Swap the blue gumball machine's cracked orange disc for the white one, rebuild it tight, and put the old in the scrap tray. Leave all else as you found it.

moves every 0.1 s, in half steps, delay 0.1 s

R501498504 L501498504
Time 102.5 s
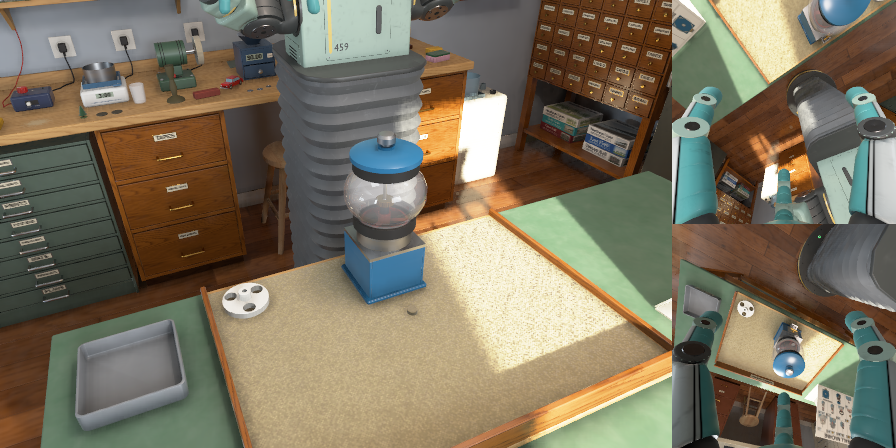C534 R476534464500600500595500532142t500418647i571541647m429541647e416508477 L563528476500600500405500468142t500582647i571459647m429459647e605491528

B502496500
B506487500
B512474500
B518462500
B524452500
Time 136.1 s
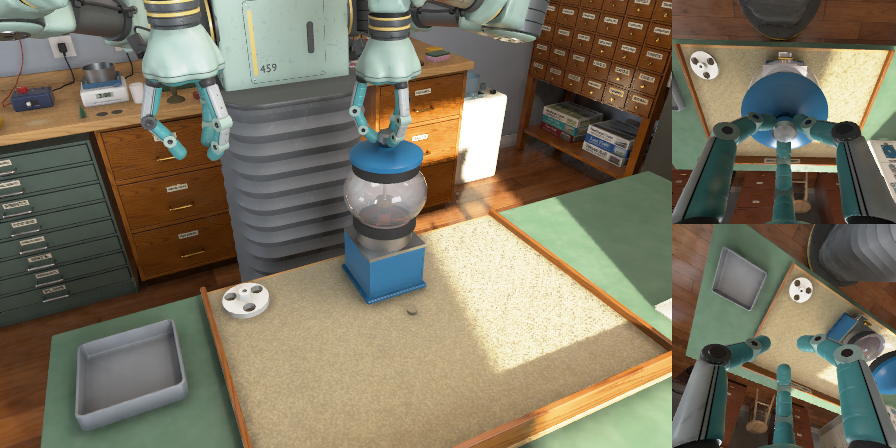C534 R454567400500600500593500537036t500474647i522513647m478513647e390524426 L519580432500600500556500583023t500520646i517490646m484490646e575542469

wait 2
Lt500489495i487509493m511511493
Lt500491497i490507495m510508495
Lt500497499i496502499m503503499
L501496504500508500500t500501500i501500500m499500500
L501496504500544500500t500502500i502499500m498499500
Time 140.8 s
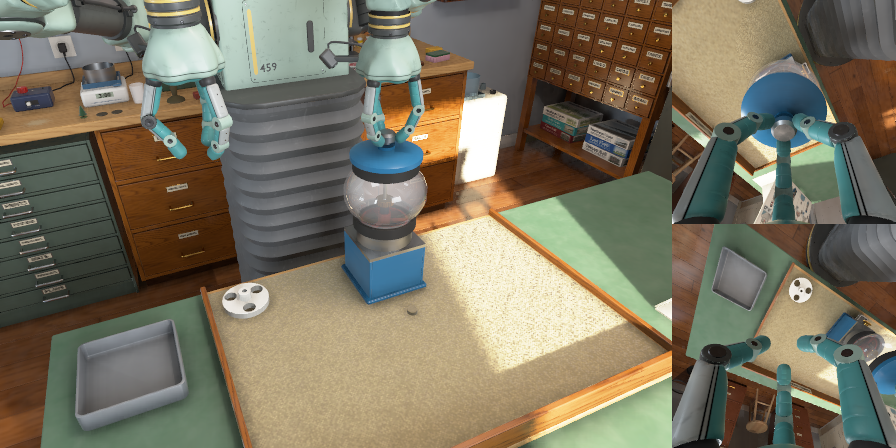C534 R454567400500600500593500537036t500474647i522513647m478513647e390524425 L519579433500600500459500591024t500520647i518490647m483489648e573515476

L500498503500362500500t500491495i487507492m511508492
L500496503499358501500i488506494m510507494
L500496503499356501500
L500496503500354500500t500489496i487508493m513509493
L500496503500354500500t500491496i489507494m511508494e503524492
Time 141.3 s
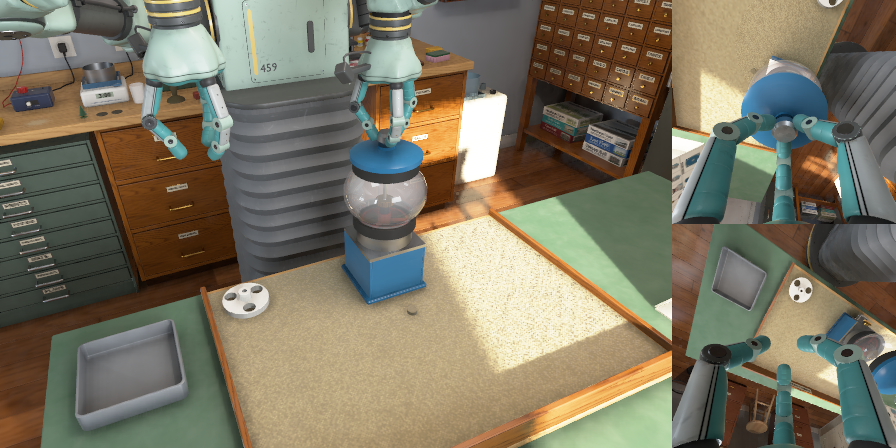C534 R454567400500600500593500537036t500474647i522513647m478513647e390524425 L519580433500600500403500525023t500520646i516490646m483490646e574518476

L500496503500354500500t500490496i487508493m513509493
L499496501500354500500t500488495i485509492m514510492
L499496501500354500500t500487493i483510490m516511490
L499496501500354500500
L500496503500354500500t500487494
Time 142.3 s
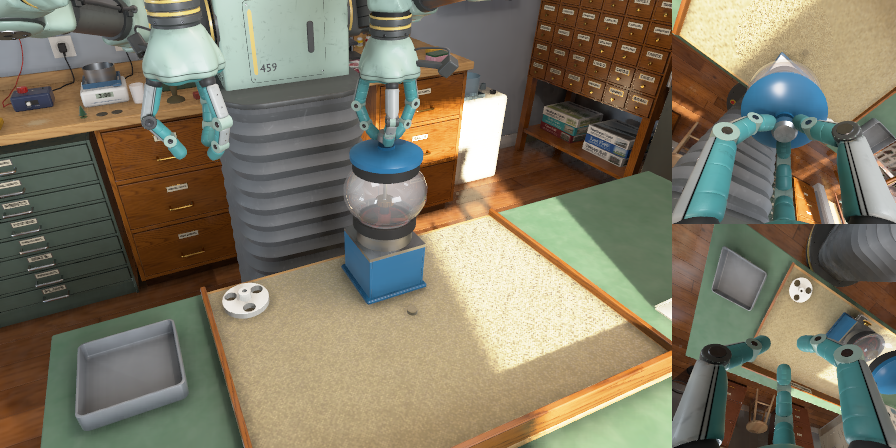C534 R454567400500600500593500537036t500474647i522513647m478513647e390524425 L518580433500600500512501401023t500520645i516490646m483490646e576526474

L500494503500354500500m515512491
L500494503500354500500
L501494501500354500500
L501494501500354500500
L501496501500354500500
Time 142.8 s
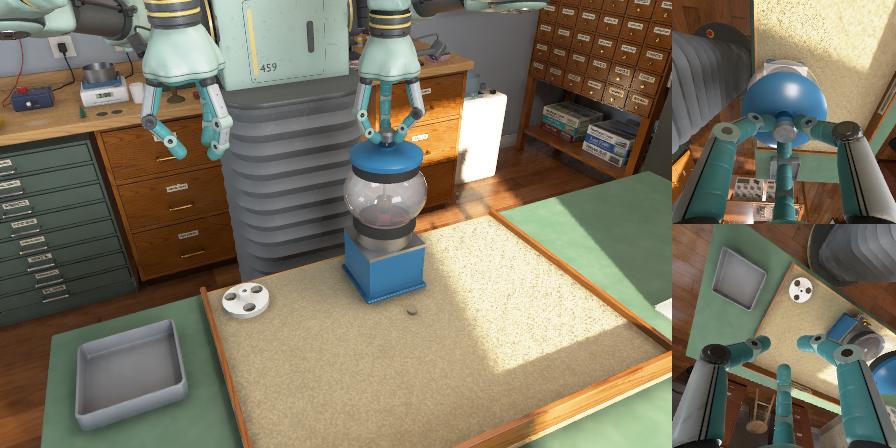C534 R454567400500600500593500537036t500474647i522513647m478513647e390524425 L518579433500600500589500454023t500520646i516490646m483491646e576531472

L501494501500354500500
L501494501500354500500
L500492503500356500500
L500492503500356500500e495538489
L500492503500362500500i485512491
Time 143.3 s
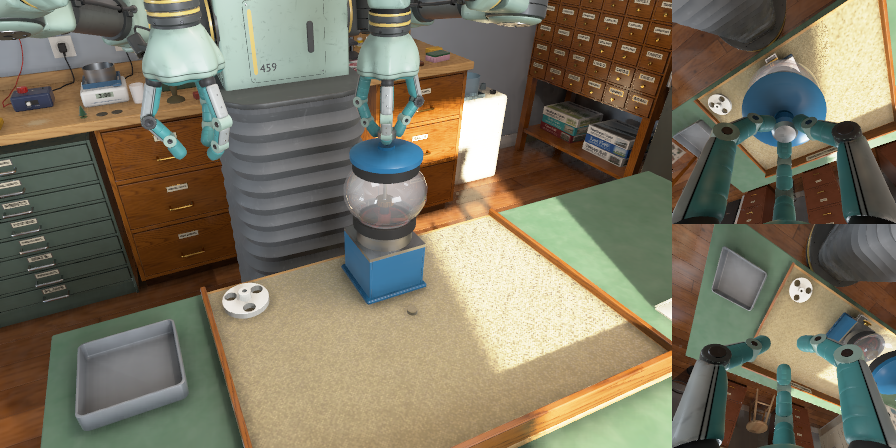C534 R453567400500600500593500537036t500474647i522513647m478513647e390524425 L519579432500600500588500547023t500520646i516490645m483491646e575536471

L500494503500398500500
L500494503500440500500
L501496504500474500500
Lt500488495i488510493m513509493
Lt500491496i490508495m510508495
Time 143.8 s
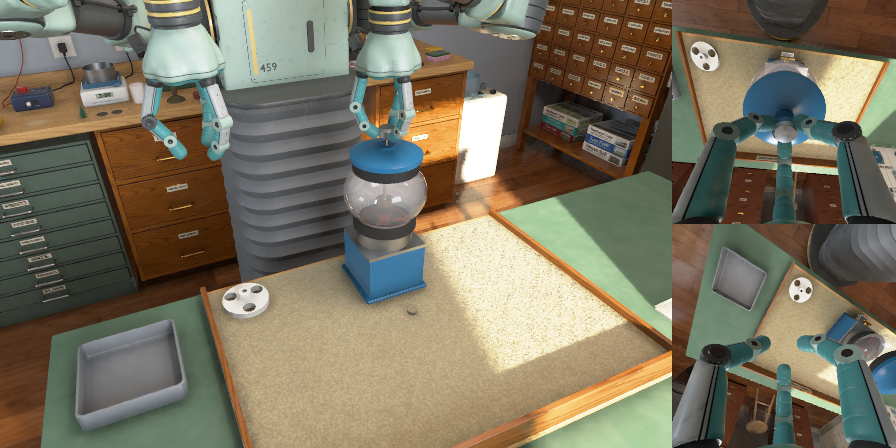C534 R454567400500600500593500537036t500474647i522513647m478513647e390524425 L519578432500600500551500586023t500520646i516491645m483491646e574540469

L500498503
L500496503t500490496
L500488503
L500476503
L504462507500502500500
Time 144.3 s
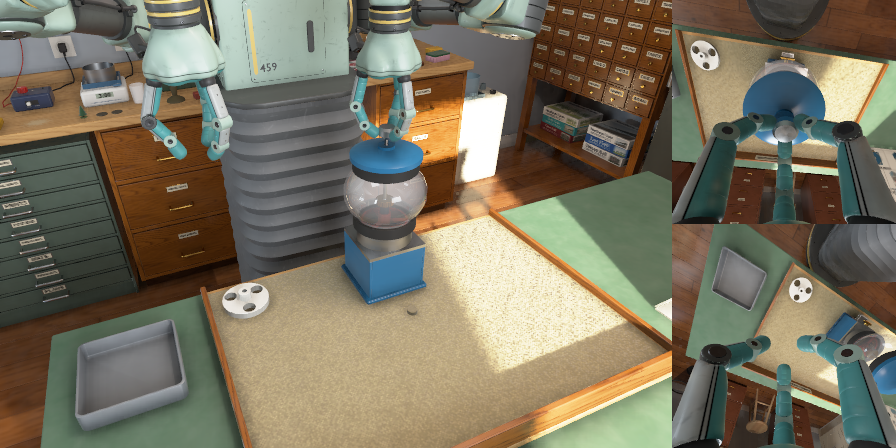C534 R454567400500600500593500537036t500474647i522513647m478513647e390524425 L519577433500600500550500586023t500521646i516491646m483491646e574540469

L511452514500506500500
L535456533500516500500t500489495i490509494m511508494
L560466553500528500500t500487494i488510493m513509493
L585482576500538500500t500486494i486511492m515510492
L603492589500546500500t500485493i485511491m516510491
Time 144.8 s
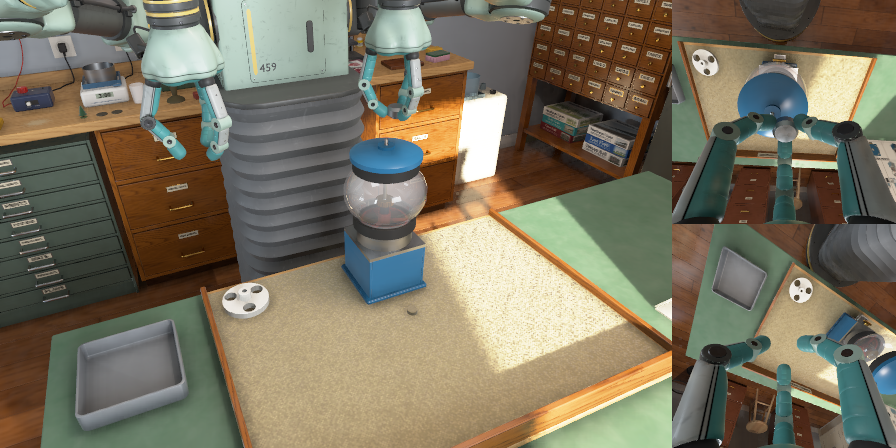C534 R453567400500600500593500537036t500474647i522513647m478513647e390524425 L524570437500600500558500581023t500521646i516491646m483491646e578535473

L610504594500548500500m515510491
L605516591500548500500
L589546581500546500500
L571578568500544500500
L552610550501540499500
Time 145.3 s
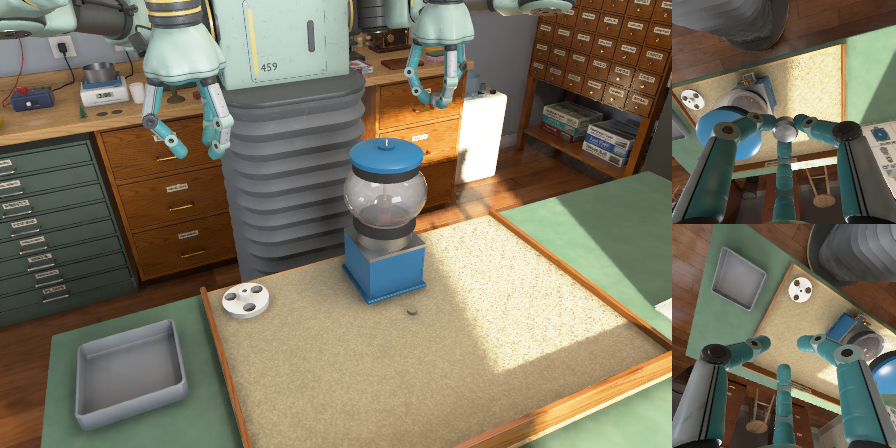C534 R454567400500600500593500537036t500474647i522513647m478513647e390524425 L544574453500600499580501560023t500521646i516491646m483491646e596535492

L536630535501536499500
L521640522501530499500
L513646513500526500500
L507646507500524500500
L504646504500522500500m514511492
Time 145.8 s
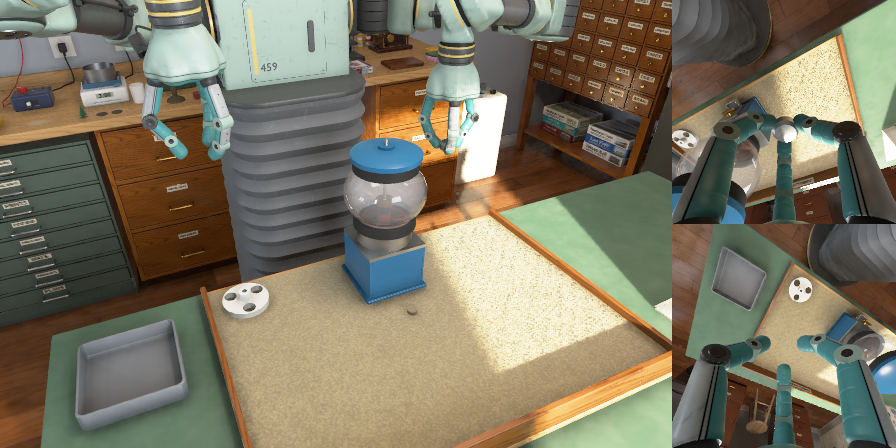C534 R454567400500600500593500537036t500474647i522513647m478513647e390524425 L550600459500600500592500540023t500521646i516491646m483491646e603550502

L503646503500520500500
L501646504500520500500
L501646504500520500500
L501642507500520500500
L499628504500516500500
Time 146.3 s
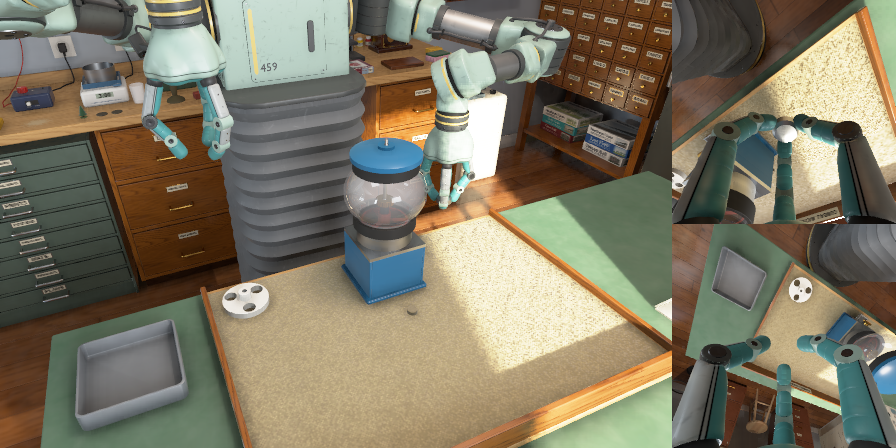C534 R454567400500600500593500537036t500474647i522513647m478513647e390524425 L551628459500600501596500527023t500521646i516491646m483491646e603567505

L496610504497512500500
L494582503497508500500
L497556503
L497536503
L499524501
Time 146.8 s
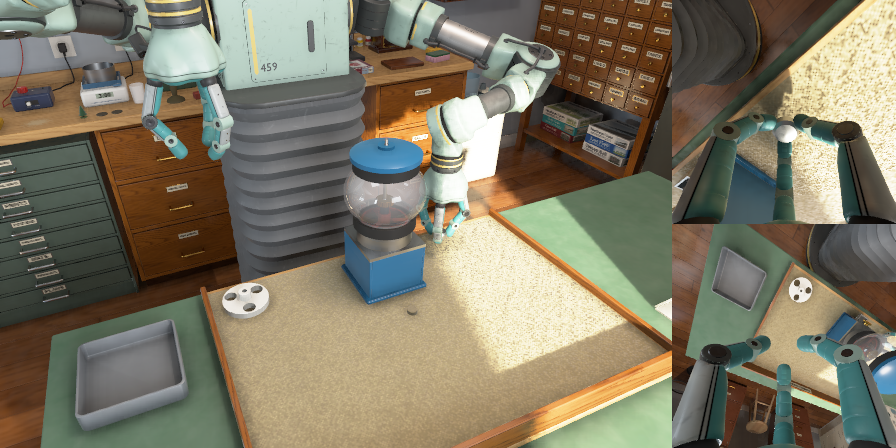C534 R454567400500600500593500537036t500474647i522513647m478513647e390524425 L550647459500600500598500520023t500521646i516491646m483491646e601578507

L499514501
hold
Li486511491m513512492
hold
hold
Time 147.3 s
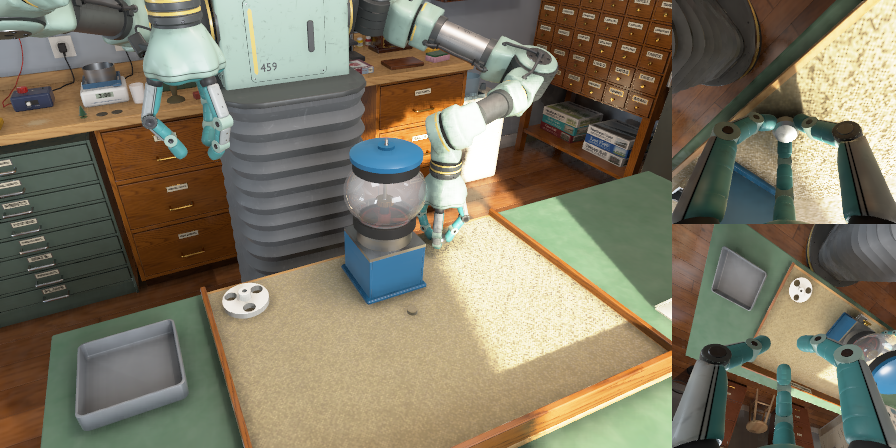C534 R454567400500600500593500537036t500474647i522513647m478513647e390524425 L550650459500600500598500520023t500521646i516492645m483491646e600580508

L499500501t500492496i493506496m507506496
Lt500499500i500500501m501500500
Lt500501500i501499500m499499500
Lt500502500i502499500m498499500
L499492501t500503500i503498500m497498500
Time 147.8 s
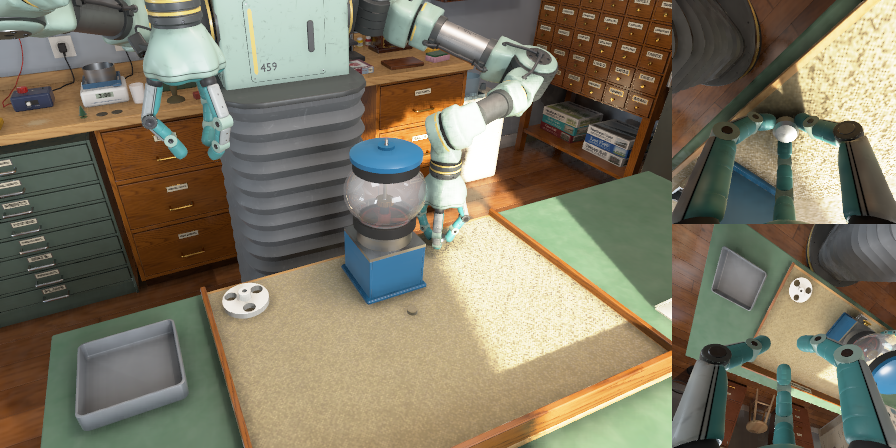C534 R454567400500600500593500537036t500474647i522513647m478513647e390524425 L550650459500600500598500520026t500523646i517490646m482490646e600580508

L499480501t500508500i509495500m492495500
L499460501t500510500i509495500m492495500
L497442503t500506500i507496500
L497426503
L497420503m499499501
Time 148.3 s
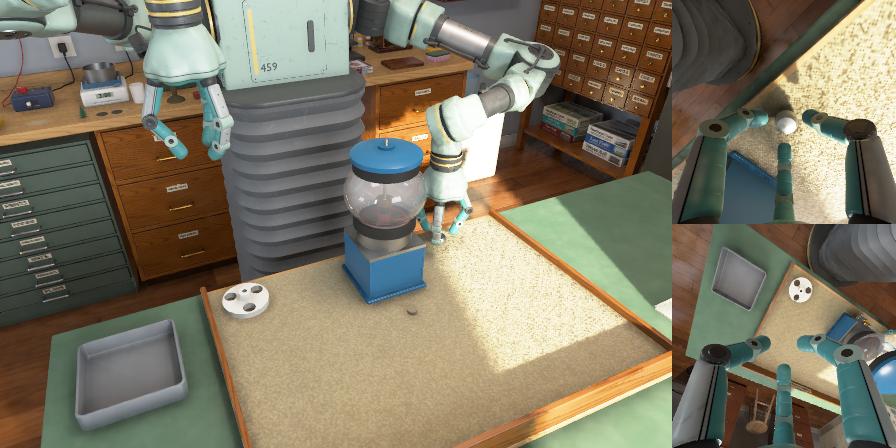C534 R454567400500600500593500537036t500474647i522513647m478513647e390524425 L550644459500600500598500520046t500532646i526485646m473485646e601578507

L500428503
L500444503
L500464503i500499501
hold
hold
